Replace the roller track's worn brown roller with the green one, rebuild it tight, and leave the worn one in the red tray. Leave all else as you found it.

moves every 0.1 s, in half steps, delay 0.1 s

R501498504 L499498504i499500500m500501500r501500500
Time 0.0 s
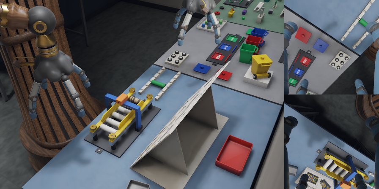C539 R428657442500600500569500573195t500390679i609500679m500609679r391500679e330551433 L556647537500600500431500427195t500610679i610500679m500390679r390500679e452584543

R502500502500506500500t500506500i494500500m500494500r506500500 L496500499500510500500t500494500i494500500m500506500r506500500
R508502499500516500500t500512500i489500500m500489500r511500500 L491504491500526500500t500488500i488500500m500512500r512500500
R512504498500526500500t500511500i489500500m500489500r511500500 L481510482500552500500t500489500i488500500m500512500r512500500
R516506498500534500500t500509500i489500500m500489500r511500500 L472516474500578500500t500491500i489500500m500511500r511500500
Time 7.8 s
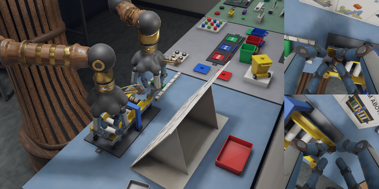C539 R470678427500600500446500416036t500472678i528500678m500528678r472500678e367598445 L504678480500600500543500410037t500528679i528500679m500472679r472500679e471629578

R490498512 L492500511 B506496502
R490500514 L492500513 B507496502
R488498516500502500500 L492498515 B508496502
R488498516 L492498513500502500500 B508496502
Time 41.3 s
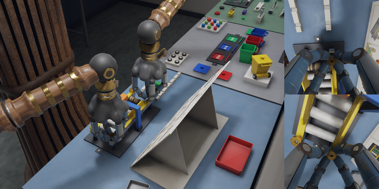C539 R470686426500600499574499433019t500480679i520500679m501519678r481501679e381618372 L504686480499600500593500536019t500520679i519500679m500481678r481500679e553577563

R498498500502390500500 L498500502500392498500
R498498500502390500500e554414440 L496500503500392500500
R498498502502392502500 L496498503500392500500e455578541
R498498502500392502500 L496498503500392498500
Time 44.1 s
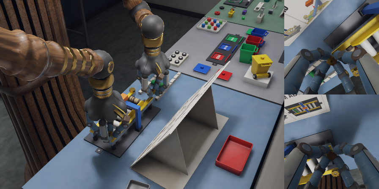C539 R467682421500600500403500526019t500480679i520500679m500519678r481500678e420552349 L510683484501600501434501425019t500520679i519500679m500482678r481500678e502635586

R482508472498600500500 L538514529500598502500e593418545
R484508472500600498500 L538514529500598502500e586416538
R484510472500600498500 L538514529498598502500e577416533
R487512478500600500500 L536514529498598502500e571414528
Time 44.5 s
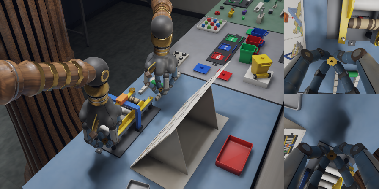C539 R464684414500600500458500591019t500480679i520500679m500519678r481500678e400566346 L520687490500600501400500501019t500520679i519500679m500482678r481500678e521617594

R490518485498600500500 L536516529498598500500e565414519
R493524493498600500500t500513493m498485492r516497491 L532520526500598500500e562418509
R495530497500600500500 L527524520500598502500e556426498
R498532498500600500500 L516530512500596502500e548436485
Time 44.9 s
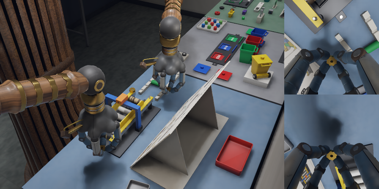C539 R462688412500600500525500597019t500480679i520500679m500519678r481500678e385584350 L526691495501600500422500563019t500520679i519500679m500482678r481500678e535599597

R498534500498600500500 L507538507498590500500e541446476
R498532502498598500500 L501532504498570500500
R498532502498594500500 L498520502500548500500
R498524502498574498500 L498510502500524500500
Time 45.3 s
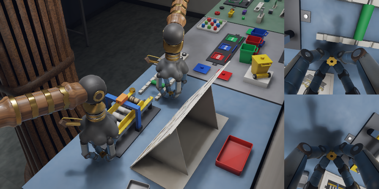C539 R462697411499600501590500544019t500480679i520500679m500519678r481500678e374604361 L528699496500600500475500597019t500520679i519500679m500482678r481500678e542590592

R498516502498550498500
R498508502500526500500 L498498502500500500500t500491495i487501493m502512494r512501494
R500502500500508500500 Lm502511494r511501494
hold
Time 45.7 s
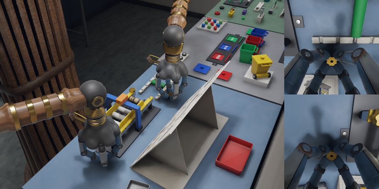C539 R462699412500600501598500521019t500480679i520500679m500519678r481500678e370610366 L528699496500600500479500598019t500520679i519500679m500481678r481500678e542590592

R498498500 Lm501511494
L498500500
R498510502 L498508500
R498524502t500511494i484500492m499487494r514498493 L498520502t500493496i489501494m501510495r509501495
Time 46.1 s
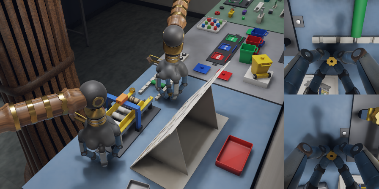C539 R462700412500600500598500522019t500480679i520500679m500519678r481500678e370611366 L528700496500600500478500598019t500520679i519500679m500481678r481500678e542590591

R498520502t500505498i493500497m500494498r506499498 L500518502t500497499i495501498m500504498r504500498
Rt500499500i501500500m500500499r499500500 L500506500t500501500i501500500m500499500r499500500
R498502500i501500500m500501499 L500502500500500500500
Rt500498500i502500500m500501499r498500500 L498502500t500502500i502500500m500498500r499500500
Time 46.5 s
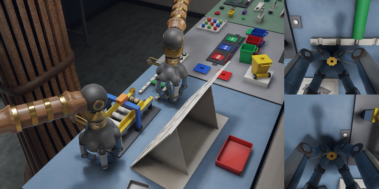C539 R462702412500600500598500522022t500480679i521500679m500521679r480500679e371611367 L528702496500600500478500598021t500521679i520500679m500480679r479500679e541591591

Rt500497500i502500500m500502500r498500500 Lt500502500i503500500m500498500r498500500
Rt500494500i505500500m500504500r495499500 Lt500505500i506500500m500495500r495500500
Rt500491500i508500500m500507500r491499500 Lt500508500i509500500m500493500r492500500
Rt500491500i509500500m500505500r490499500 Lt500509500i510500500m500492500r491500500
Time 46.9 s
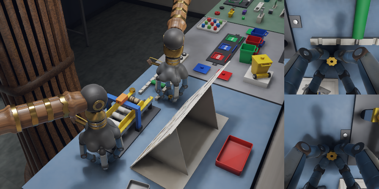C539 R462703412500600500598500522030t500475678i524500678m500525678r476500678e371611367 L528703496500600500478500598029t500525678i525500678m500476678r476500678e541591591

Rt500493501i508500501m500503501r492500501 Lt500507501m500493501r492500501
Rt500495501i506500501r494500501 Lt500505501i505499501m500495501
Rt500499500i499500499m500498499r501500499 Lt500502501m500498501
Rt500506498i490500496m500492496r510500496 Lt500496499i493500498m500506498r506500498
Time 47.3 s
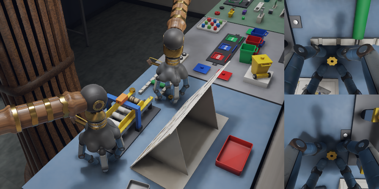C539 R462703412500600500598500522038t500469678i531500678m500527678r469500678e371611367 L528703496500600500478500598041t500531678i531500678m500471678r470500678e541591591

R498490502t500512496i482500493m500485493r517500493 L500490500t500491496i486500494m500514494r514500494
R498476502500502500500t500511495i484500493m500487493r516500493 L500476500500502500500t500488495i483500492m500517492r518500492
R498462500498522500500t500507497m500491496r510500496 L498468502500520500500t500491496i487500494m500513494
R498456500498546500500t500492504i512500506m500514506r488500506 L496468503500544500500t500507504i509500505m500489505r491500505
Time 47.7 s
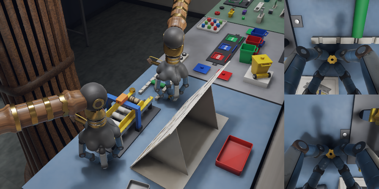C539 R462698412500600500599500515012t500481673i513500671m500513671r486500671e370611367 L528698496500600500485500599014t500520674i516500672m500486672r485500672e543588591

R497448508500572498500m500516508r485500508 L488470500500570500500t500508505
R494440515500594498500r487500506 L473472498500588500500e542428456
R486446530500604500500m500505502 L463474495500596500500m500495502e541428446
R478460547500608502500 L457478496500600502500i501500501r498500501e536432438
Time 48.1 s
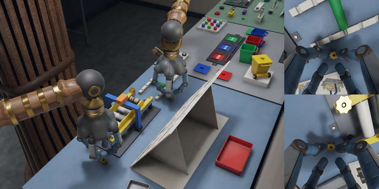C539 R461687414501600500592499460036t500472678i527500678m500528679r472500678e362624380 L524693496501600500537500593036t500528679i528500678m500473678r473500678e551574583

R474472560498608502500 L453480497500600502500e531436433
R471478569498606500500 L451480497500600500500e528434427
R470480573498604500500 L451482497500600500500
R472482571500600502500 L451482495500600502500
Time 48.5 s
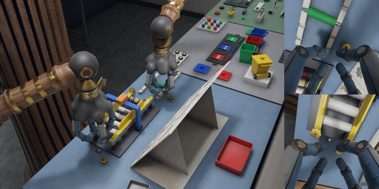C539 R456681427501600500532500405037t500471679i528500679m500528679r471500679e357639403 L514689495500600500592500539036t500528679i528500679m500472678r472500679e557559568

R478486556500578502500e501526550 L451480495500600502500
R485490534500550502500e506502501 L451480495500600500500
R490496518500526500500e508496487 L453482495500600500500
Re505500495 L453482495502600500500
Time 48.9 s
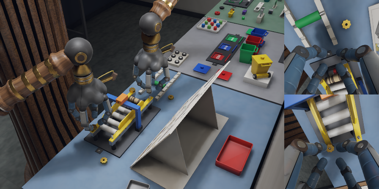C539 R452678438500600499480500402037t500471679i528500679m500528679r471500679e357641408 L502685493500600499589500454036t500528679i528500679m500472678r472500679e559546548

L451480495502600500500
L451480495500600500500
R498498502 L451480497500598502500
L453482499500594502500e472458413
